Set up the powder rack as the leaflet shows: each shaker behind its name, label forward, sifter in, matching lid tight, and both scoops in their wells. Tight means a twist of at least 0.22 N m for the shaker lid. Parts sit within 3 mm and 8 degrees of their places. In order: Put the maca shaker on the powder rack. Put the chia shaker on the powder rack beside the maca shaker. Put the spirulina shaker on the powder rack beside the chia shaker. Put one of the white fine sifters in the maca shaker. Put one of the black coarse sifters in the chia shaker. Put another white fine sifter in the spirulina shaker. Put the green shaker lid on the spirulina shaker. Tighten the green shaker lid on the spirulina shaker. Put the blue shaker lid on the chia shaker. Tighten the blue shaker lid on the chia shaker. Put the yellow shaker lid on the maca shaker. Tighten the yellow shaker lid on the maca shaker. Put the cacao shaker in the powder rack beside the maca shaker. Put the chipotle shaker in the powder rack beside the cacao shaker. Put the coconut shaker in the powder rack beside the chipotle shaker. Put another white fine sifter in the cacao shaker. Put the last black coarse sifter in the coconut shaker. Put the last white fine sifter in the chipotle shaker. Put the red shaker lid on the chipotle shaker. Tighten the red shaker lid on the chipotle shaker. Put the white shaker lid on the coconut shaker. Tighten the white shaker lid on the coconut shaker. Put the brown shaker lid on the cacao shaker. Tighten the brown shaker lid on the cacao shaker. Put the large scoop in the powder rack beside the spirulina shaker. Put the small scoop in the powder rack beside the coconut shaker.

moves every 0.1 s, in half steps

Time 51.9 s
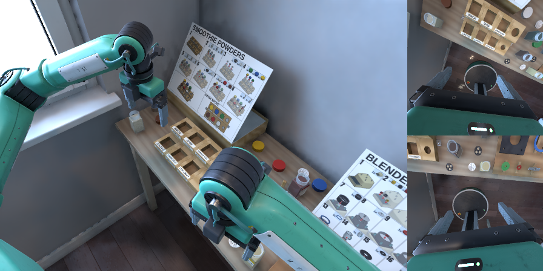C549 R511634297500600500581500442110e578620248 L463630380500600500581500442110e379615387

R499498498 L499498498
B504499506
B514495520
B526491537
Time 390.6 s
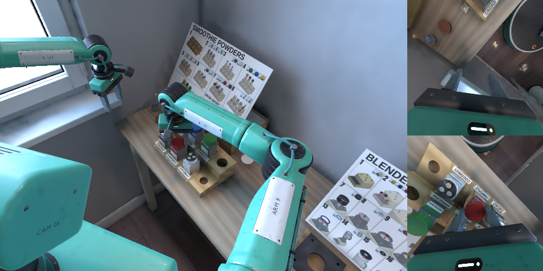C549 R481683398500600500400500508047e551626336 L422662427501600500465500406062e345587377

R501500498500592500500
R502500499501590502500
R501500498502592499500
R501502498502592499500
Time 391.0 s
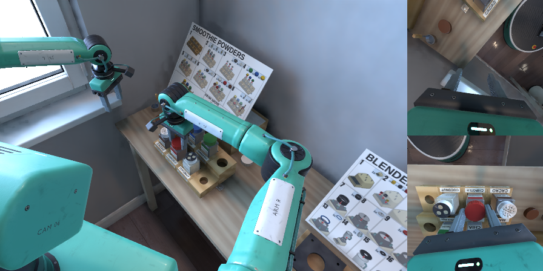C549 R480683398500600500429500570047e551628336 L422662427501600500465500406062e345587378

R501502498500592500500
R502500499500592500500
R501500498500590500500
R501502498501590502500
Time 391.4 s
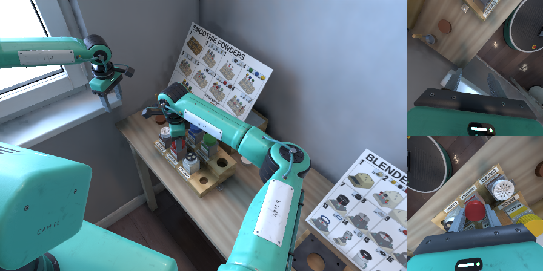C549 R480683398500600500490500600047e550630336 L422662427501600500465500406062e345587377

R501500498501586502500
R501500498500570500500
R501502498500550500500
R501500498500526500500
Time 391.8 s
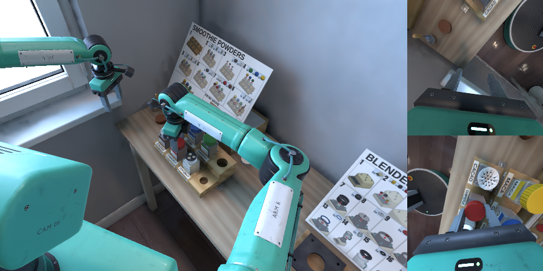C549 R480683398500600500537500593047e550632336 L422662427501600500465500406062e345587377

hold
hold
R501500498500498500510
hold
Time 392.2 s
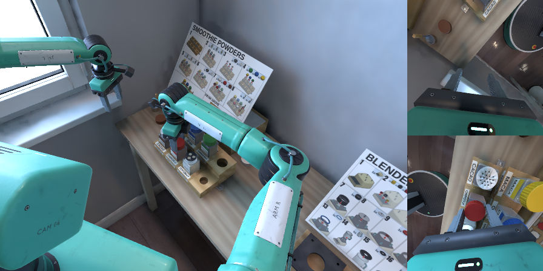C549 R480683398500600500538500593057e550632336 L422662427501600500465500406062e345587377

hold
R501498498
R501496498500494500500
R501496496500476500500
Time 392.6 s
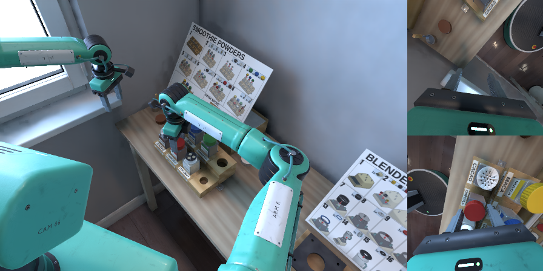C549 R481683398500600500533500594057e550632336 L422662427501600500465500406062e345587377

R501494496502452499500
R501496498502426499500
R501498498500406500500
R501498498500400500500
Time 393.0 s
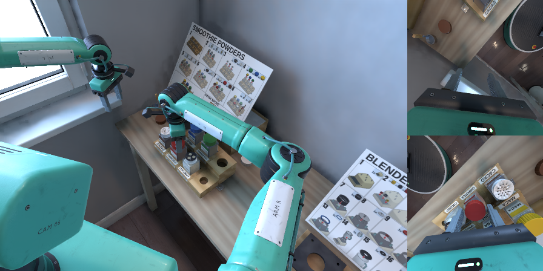C549 R481683398500600500474500597057e551630336 L422662427501600500465500406062e345587377

R501498498500396500500
R501498498500396500500
R501498498500398500500
R501498498500398500500
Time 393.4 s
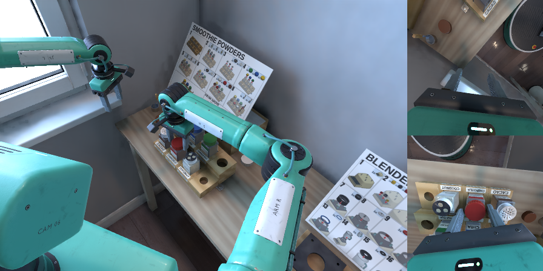C549 R481683398500600500413500549057e551628336 L422662427501600500465500406062e345587377

R501498498500396500500
R499498498500398500500
R501498498500396500500
R501498498500396500500
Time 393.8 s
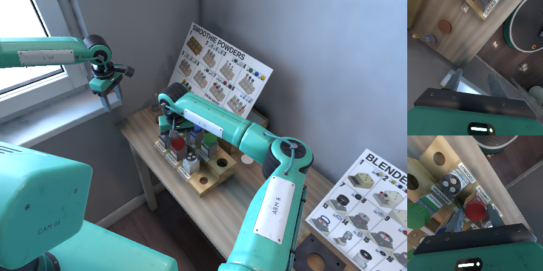C549 R481683398500600500404500473057e551626336 L422662427501600500465500406062e345587377

R501498498500398500500
R501498498500396500500
R501498496501398502500
R501498496501396502500
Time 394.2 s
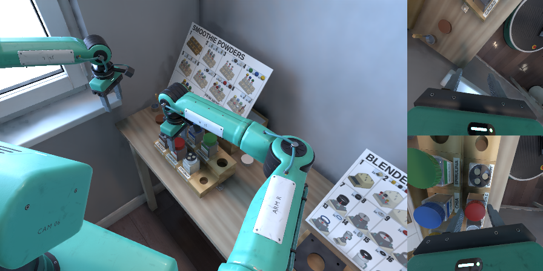C549 R481683398500600500452500412057e551625336 L422662427501600500465500406062e345587377

R501498498500396500500
R501498498500398500500
R501498498500398500500
R501498498500398500500
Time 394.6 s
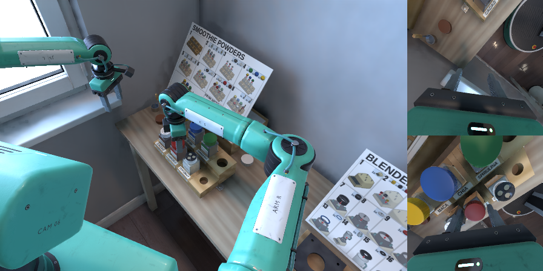C549 R481683398500600500529500404057e551623336 L422662427501600500465500406062e345587377

R501498498500396500500
R501498498500396500500
R501498498500396500500
R499498498500396500500
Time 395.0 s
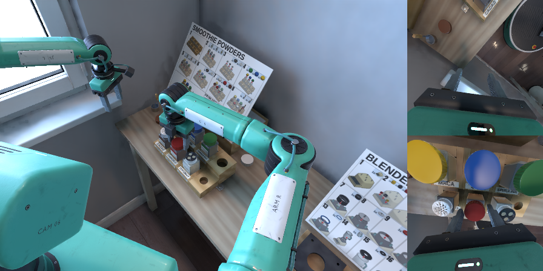C549 R481683398500600500589500454057e551622337 L422662427501600500465500406062e345587377

R499498498500398500500
R501498496500398500500
R501498496500400500500
R501498498500420500500
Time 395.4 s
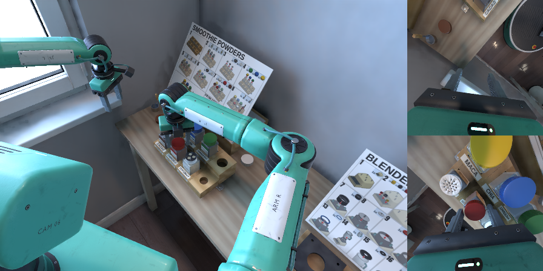C549 R481683398500600500596500527057e551622337 L422662427501600500465500406062e345587377

R501498498500444500500
R501498498502472499500
hold
R501498498500500500500
R501498498500500500495
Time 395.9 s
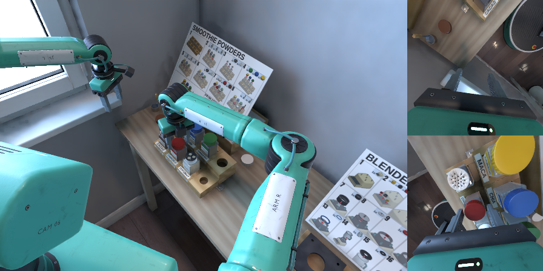C549 R481683398500600500590500544057e551621337 L422662427501600500465500406062e345587377

hold
hold
hold
hold
R501498498500500500495
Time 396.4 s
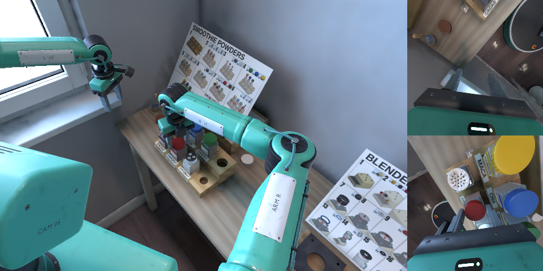C549 R481683398500600500590499544052e551621337 L422662427501600500465500406062e345587377

hold
R501498498500500500495
hold
hold
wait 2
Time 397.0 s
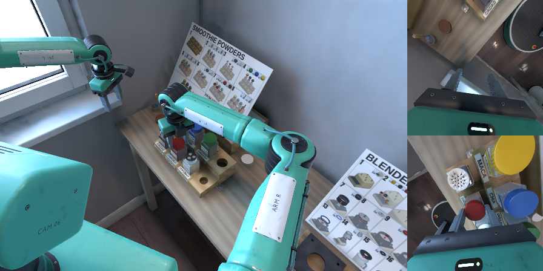C549 R481683398500600500590500544047e551621337 L422662427501600500465500406062e345587377

R501498498500504500500
R501500498500516500500
R501500498500532500500
R501502498500556500500
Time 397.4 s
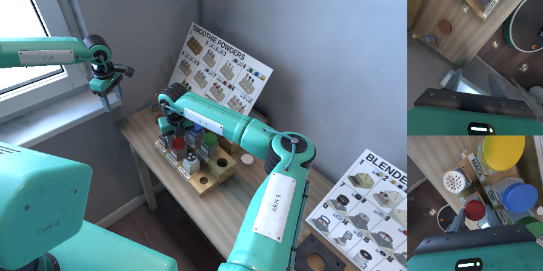C549 R481683398500600500596500527047e551621337 L422662427501600500465500406062e345587377

R501502498500576500500
R501500498501584502500
R501500498501580502500
R501500498500568500500
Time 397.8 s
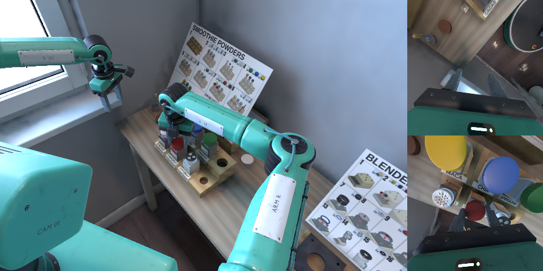C549 R481683398500600500595500468047e551622337 L422662427501600500465500406062e345587377

R501502498500554500500
R501500498502540499500
R501500498502530499500
R501500498501528502500
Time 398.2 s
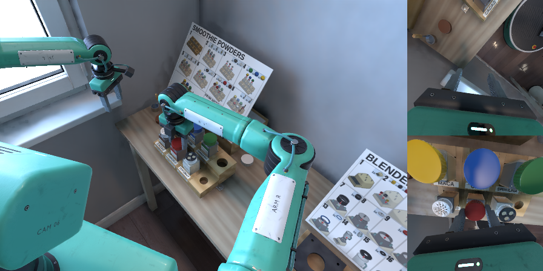C549 R481683398500600500581500442047e551622337 L422662427501600500465500406062e345587377

R501500498501528502500
R501502498500528500500
R501500498500528500500
R501500498500526500500
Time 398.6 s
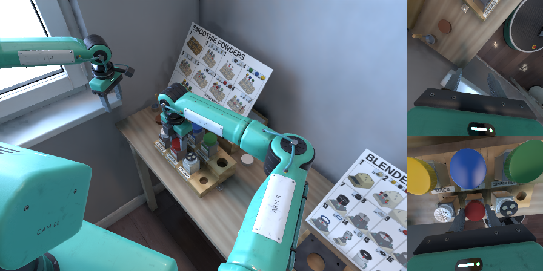C549 R481683398500600500567500426047e551623337 L422662427501600500465500406062e345587377

R501500498500526500500
R501500498500528500500
R503500497501528502500
R503500497501528502500
